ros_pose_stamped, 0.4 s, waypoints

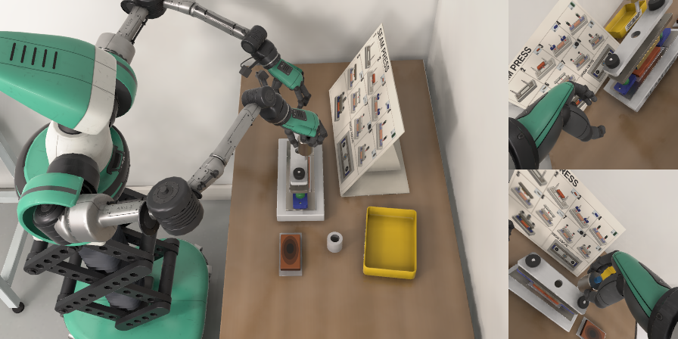R 601 69 1027, 0 0 -100, 98 17 0, 30, tips 14 25 124, 25 69 125, 6 70 125, -10 42 56, -22 42 51. L 555 314 922, 0 0 -100, -92 39 0, 53, tips 15 -12 124, 23 -80 126, 6 -81 125, -10 -40 66, -21 -39 60. Base. Camera 627 -962 2227, -10 61 -78, 99 5 -9
right_pose: {position: {x: 0.6008, y: 0.0691, z: 1.0271}, orientation: {x: 0.643, y: 0.766, z: 0.001, w: 0.001}}
right_gripper: {position: 0.0295}
right_thumb: {thumb_x: 0.0145, thumb_y: 0.0247, thumb_z: 0.1240}
right_index: {index_x: 0.0248, index_y: 0.0687, index_z: 0.1253}
right_middle: {middle_x: 0.0063, middle_y: 0.0699, middle_z: 0.1250}
right_ring: {ring_x: -0.0104, ring_y: 0.0425, ring_z: 0.0556}
right_little: {little_x: -0.0221, little_y: 0.0419, little_z: 0.0506}
left_pose: {position: {x: 0.5546, y: 0.3139, z: 0.9223}, orientation: {x: 0.553, y: -0.833, z: 0.001, w: 0.000}}
left_gripper: {position: 0.0530}
left_thumb: {thumb_x: 0.0151, thumb_y: -0.0125, thumb_z: 0.1245}
left_index: {index_x: 0.0234, index_y: -0.0803, index_z: 0.1259}
left_middle: {middle_x: 0.0058, middle_y: -0.0806, middle_z: 0.1255}
left_ring: {ring_x: -0.0098, ring_y: -0.0403, ring_z: 0.0661}
left_little: {little_x: -0.0211, little_y: -0.0389, little_z: 0.0595}
base: {forward: 0.0000, left: 0.0000, turn_left: 0.000}

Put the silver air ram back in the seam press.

right_pose: {position: {x: 0.5830, y: 0.1123, z: 0.9972}, orientation: {x: 0.643, y: 0.766, z: 0.002, w: 0.000}}
right_gripper: {position: 0.0151}
right_thumb: {thumb_x: 0.0171, thumb_y: 0.0513, thumb_z: 0.1155}
right_index: {index_x: 0.0225, index_y: 0.0552, index_z: 0.1213}
right_middle: {middle_x: 0.0059, middle_y: 0.0569, middle_z: 0.1206}
right_ring: {ring_x: -0.0101, ring_y: 0.0423, ring_z: 0.0559}
right_little: {little_x: -0.0217, little_y: 0.0419, little_z: 0.0505}
left_pose: {position: {x: 0.5545, y: 0.3140, z: 0.9223}, orientation: {x: 0.553, y: -0.833, z: 0.001, w: 0.000}}
left_gripper: {position: 0.0535}
left_thumb: {thumb_x: 0.0157, thumb_y: -0.0120, thumb_z: 0.1244}
left_index: {index_x: 0.0234, index_y: -0.0804, index_z: 0.1259}
left_middle: {middle_x: 0.0059, middle_y: -0.0807, middle_z: 0.1254}
left_ring: {ring_x: -0.0099, ring_y: -0.0403, ring_z: 0.0653}
left_little: {little_x: -0.0209, little_y: -0.0388, little_z: 0.0595}
